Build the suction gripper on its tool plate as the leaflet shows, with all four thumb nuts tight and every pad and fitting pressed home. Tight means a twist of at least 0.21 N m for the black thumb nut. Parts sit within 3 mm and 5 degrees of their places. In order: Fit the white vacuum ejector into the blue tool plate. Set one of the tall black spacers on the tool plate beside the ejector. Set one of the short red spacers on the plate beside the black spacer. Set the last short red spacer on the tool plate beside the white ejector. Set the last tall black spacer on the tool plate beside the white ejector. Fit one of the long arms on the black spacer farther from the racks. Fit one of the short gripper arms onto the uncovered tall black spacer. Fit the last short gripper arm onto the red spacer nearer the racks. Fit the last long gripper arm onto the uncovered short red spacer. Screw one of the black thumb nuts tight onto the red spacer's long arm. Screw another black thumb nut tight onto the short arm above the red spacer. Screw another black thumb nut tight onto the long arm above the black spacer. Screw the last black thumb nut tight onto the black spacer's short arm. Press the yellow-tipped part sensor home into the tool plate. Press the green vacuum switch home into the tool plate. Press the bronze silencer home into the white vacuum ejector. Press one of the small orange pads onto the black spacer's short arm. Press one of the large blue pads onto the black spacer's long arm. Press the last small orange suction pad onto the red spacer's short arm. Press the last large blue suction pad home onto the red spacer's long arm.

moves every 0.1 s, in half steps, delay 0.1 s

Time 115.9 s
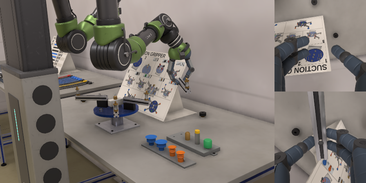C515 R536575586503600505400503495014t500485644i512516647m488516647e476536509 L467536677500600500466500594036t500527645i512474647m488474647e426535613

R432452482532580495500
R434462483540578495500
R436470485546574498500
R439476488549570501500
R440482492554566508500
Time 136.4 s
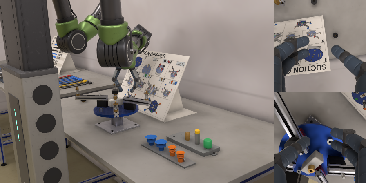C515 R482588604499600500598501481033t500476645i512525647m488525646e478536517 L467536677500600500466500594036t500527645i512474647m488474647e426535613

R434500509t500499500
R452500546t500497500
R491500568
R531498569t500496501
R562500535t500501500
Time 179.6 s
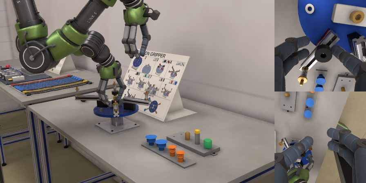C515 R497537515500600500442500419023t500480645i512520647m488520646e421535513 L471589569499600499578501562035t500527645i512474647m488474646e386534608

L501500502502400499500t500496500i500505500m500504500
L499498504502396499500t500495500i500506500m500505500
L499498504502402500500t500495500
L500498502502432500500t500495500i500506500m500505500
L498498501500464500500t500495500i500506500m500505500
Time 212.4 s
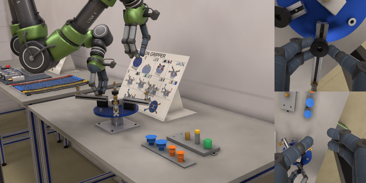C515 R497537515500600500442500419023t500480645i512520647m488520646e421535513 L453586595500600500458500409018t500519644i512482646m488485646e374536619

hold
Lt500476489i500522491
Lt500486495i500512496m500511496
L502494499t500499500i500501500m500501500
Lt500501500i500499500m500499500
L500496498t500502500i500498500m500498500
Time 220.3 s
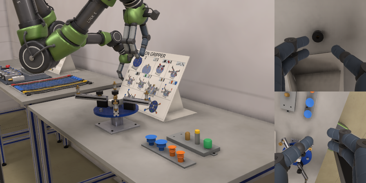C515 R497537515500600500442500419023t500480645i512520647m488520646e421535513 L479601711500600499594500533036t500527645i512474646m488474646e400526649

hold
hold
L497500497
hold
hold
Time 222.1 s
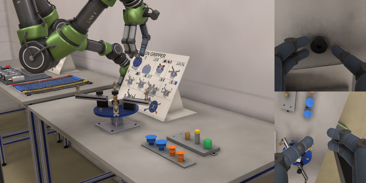C515 R497537515500600500442500419023t500480645i512520647m488520646e421535513 L480616709500600500594500533036t500527645i512474646m488474646e403524651

hold
Lt500495500i500505500m500504500
Lt500495500i500505500m500504500
Li500505500
Lt500501500i500505500m500504500
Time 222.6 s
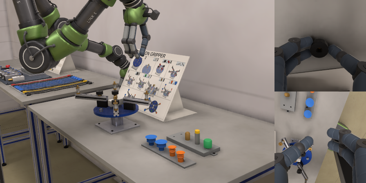C515 R497537515500600500442500419023t500480645i512520647m488520646e421535513 L480618709501600500594499533024t500521645i512480647m488479646e405523652

Lt500498499i500502499m500501500
Lt500493498i500504498m500503499
L498486500t500488496i500506497m500505498
L498462500t500488496i500507498m500506498
L498424500i500508498m500507498
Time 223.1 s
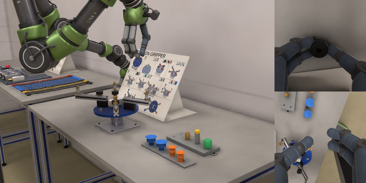C515 R497537515500600500442500419023t500480645i512520647m488520646e421535513 L480618709500600500594499533021t500519645i512481646m488481646e404523651

L499384498t500491497i500509497
L497356497
L497342497
L497338497
L499336498
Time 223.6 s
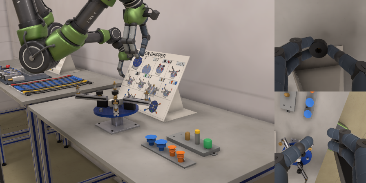C515 R497537515500600500442500419023t500480645i512520647m488520646e421535513 L479594709501600501594499533020t500518645i512481646m488481646e398528646

L497336495
L498336491
L500342475500504502500
L502354449500512502500
L504382413500522502500
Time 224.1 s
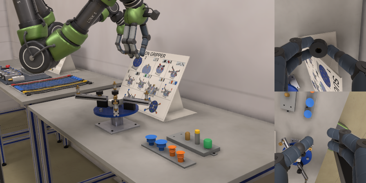C515 R497537515500600500442500419023t500480645i512520647m488520646e421535513 L479556706501600501595499532020t500518645i512481646m488481646e399527646

L506420378500532502500
L507456354498542501500
L508480340498550501500
L509492338500558502500
L509498336500564502500
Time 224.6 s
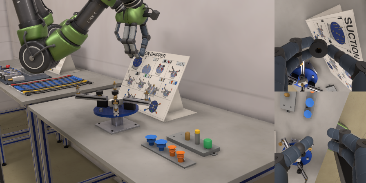C515 R497537515500600500442500419023t500480645i512520647m488520646e421535513 L481543679500600501600499505020t500518645i512481646m488481646e399529639

L507502335500570502500
L507504335498572501500
L509510338498576500500
L509520338498578500500
L508536342498578501500
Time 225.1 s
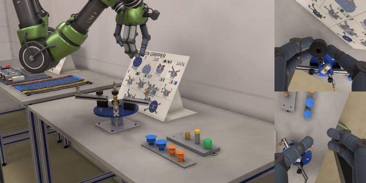C515 R497537515500600500442500419023t500480645i512520647m488520646e421535513 L483544644500600502589501455020t500518645i512481646m488481646e396531629

L509552346500576502500
L507568354500572502500m500508497
L508582358498564501500
L507590362498554501500
L506596366498544500500
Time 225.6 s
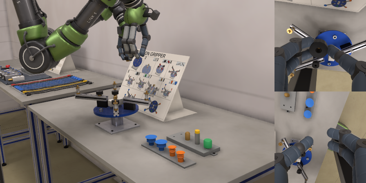C515 R497537515500600500442500419023t500480645i512520647m488520646e421535513 L485557612500600503555503416020t500518645i512481646m488481646e395532622

L504598367498536500500
L504598367498528500500
L505590380498520500500
L505574400
L502550431
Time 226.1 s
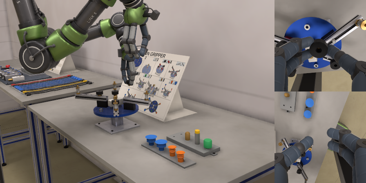C515 R497537515500600500442500419023t500480645i512520647m488520646e421535513 L487577585499600503534503406020t500518645i512481646m488481646e396532615

L500526463
L497510485
hold
hold
L498500501
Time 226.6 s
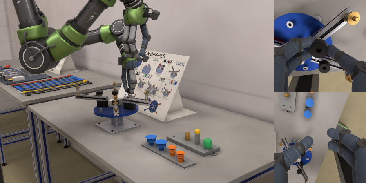C515 R497537515500600500442500419023t500480645i512520647m488520646e421535513 L487582578500600502533502406020t500518645i512481646m488481646e397531613

hold
hold
hold
L497498503
hold
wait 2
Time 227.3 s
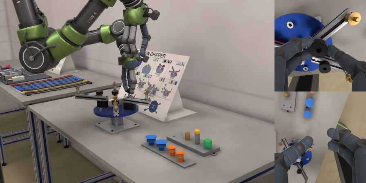C515 R497537515500600501442500419023t500480645i512520647m488520646e421535513 L487582579500600502533502406020t500518645i512481646m488481646e397531613

hold
L498502501500502498500
L500506502
L500510502501500496500
L500512502
L498514501
L500512500
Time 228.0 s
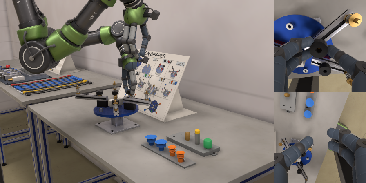C515 R497537515500600501442500419023t500480645i512520647m488520646e421535513 L487583579501600503533502406020t500518645i512481646m488481646e396532613

L498512500
L498508501
hold
L498498501
hold
hold
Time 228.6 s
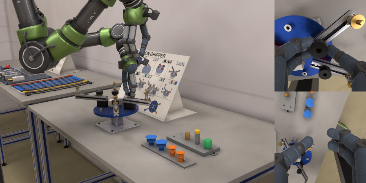C515 R497537515500600501442500419023t500480645i512520647m488520646e421535513 L488585579502600503533502406020t500518645i512481646m488481646e396532613

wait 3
Lt500496499i500505499m500504499
L498496501t500499500i500501500m500501500
L498496501498500501500t500501500i500498500m500498500
L497496503495500503500t500503500i500497500m500497500
L495496511495500503500t500504500i500496500m500496500
L488496518t500504500i500496500m500496500
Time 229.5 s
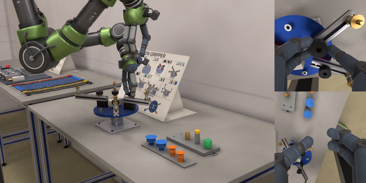C515 R497537515500600501442500419023t500480645i512520647m488520646e421535513 L488585579501600501533501406024t500520645i512479647m488479646e397532613

L464496521m500498500
L445498524t500501499
L447500543m500501500
L471500565t500494498
L513500567t500493498
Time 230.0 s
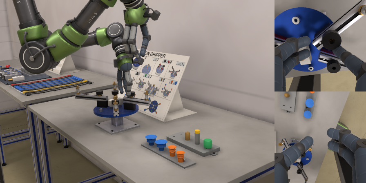C515 R497537515500600501442500419023t500480645i512520647m488520646e421535513 L481584583500600500533500406037t500530646i512476647m488476646e390534616

L550500549t500493499
L569500506t500496499
L560500465t500501501m500499500
L520498439t500503501m500498500
L478498433t500505502i500499500
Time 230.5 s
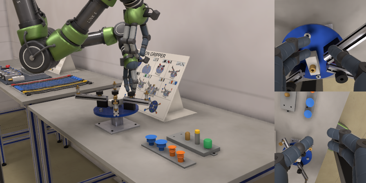C515 R498537516500600500442500419023t500480645i512520647m488520646e421535513 L489585589500600500533500406028t500522644i512475647m488477646e398531616

L442498460
L419500494t500503501
L434500538
L466500566t500497499
L515500567t500496499
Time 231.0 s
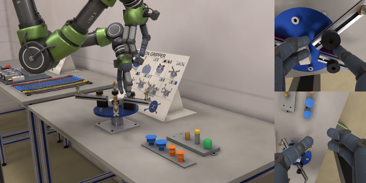C515 R497537515500600501442500419023t500480645i512520647m488520646e420535513 L481585583500600500533500406038t500530646i512475647m488475646e390534616

L552500549t500496499
L568500508t500497499
L559500466
L521500437t500501500
L479498431t500504501
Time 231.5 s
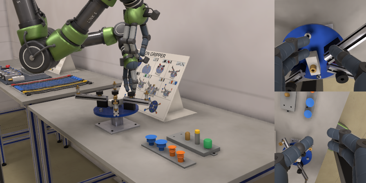C515 R497537516500600500442500419023t500480645i512520647m488520646e421535513 L488585591500600500533500406031t500523644i512475647m488475646e397532616

L442498458
L419500494t500502501
L436500538
L468500567
L515500567t500496500
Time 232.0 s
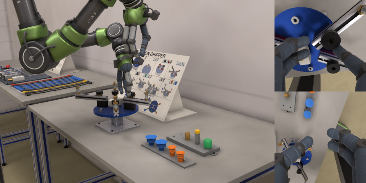C515 R497537514500600501442500419023t500480645i512520647m488520646e420535513 L481585583500600501533500406037t500529646i512475647m488475646e390534616

L552500549t500496499
L568500508t500497499
L561500467
L521500437t500502500
L479498431t500504501
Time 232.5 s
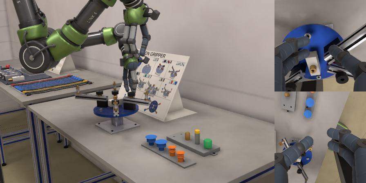C515 R498537516500600500442500419023t500480645i512520647m488520646e421535513 L489585590500600500533500406030t500522644i512475647m488475646e397531616

L442498458m500500501
L421498494t500502501
L436500538
L466500568t500497499
L515500569
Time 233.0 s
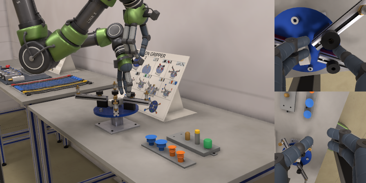C515 R497537515500600501442500419023t500480645i512520647m488520646e420535513 L481585583500600500533500406038t500529646i512475647m488475647e390534616

L552500549t500496499
L569500506
L560500465
L521500437
L483498430t500504501
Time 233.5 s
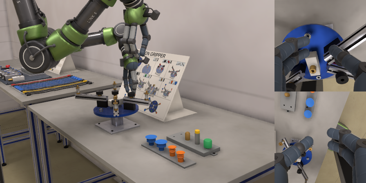C515 R498537516500600500442500419023t500480645i512520647m488520646e421535513 L489585590500600500533500406031t500522645i512475647m488475647e397531616

L471498450t500505501
L471498473
Lt500501500
hold
Lt500499500
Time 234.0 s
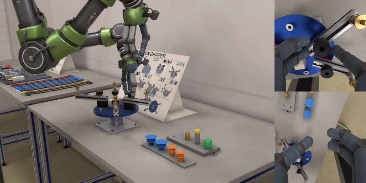C515 R497537515500600501442500419023t500480645i512520647m488520646e420535513 L487585580500600501533500406035t500527646i512475647m488475647e396532614

Lt500499500
hold
hold
hold
hold
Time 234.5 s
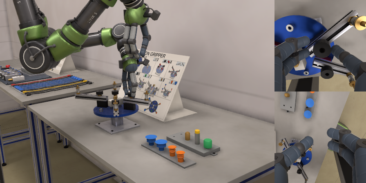C515 R497537515500600500442500419023t500480645i512520647m488520646e421535513 L487585580500600500533500406035t500527646i512475647m488475647e396532614

hold
hold
hold
L469498509
L444498520
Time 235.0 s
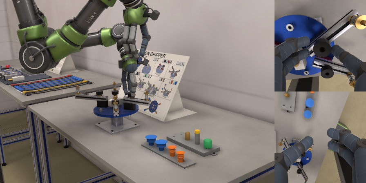C515 R497537515500600500442500419023t500480645i512520647m488520646e421535513 L487585580500600500533500406035t500527646i512475647m488475647e396532614

L445498545
L468500567
L513500567t500496499
L550500549t500495499
L568500508
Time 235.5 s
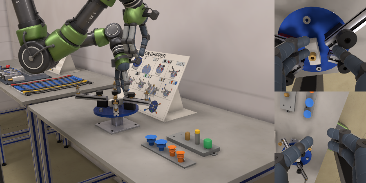C515 R497537515500600501442500419023t500480645i512520647m488520646e421535513 L480585589500600500533500406036t500528646i512475647m488475647e389534617

L563500467
L525500438t500502501
L481498430t500505501
L441498455t500506501
L420500492
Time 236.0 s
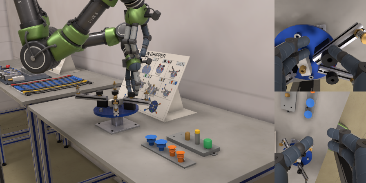C515 R498537515499600500442500419023t500480645i512520647m488520646e421535513 L490585584500600500533500406032t500524645i512475647m488475647e398531615

L434500536
L468500567
L515500567t500498500m500499500
L553502547t500498500
L569500504t500498500
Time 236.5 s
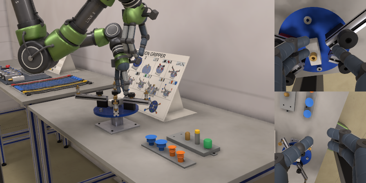C515 R496537515500600500442500419023t500480645i512520647m488520646e421535513 L480585589500600500533500406036t500528646i512475647m488475647e389534617

L560500463
L521498435
L484498428t500503501
L469498448t500504501
L472500471t500503501
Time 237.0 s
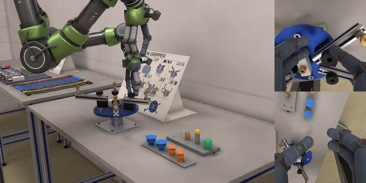C515 R498537515499600500442500419023t500480645i512520647m488520646e421535513 L490585584500600500534500406033t500525645i512475647m488474647e398531615

Lt500501500
Lt500500499
hold
Lt500499500
hold
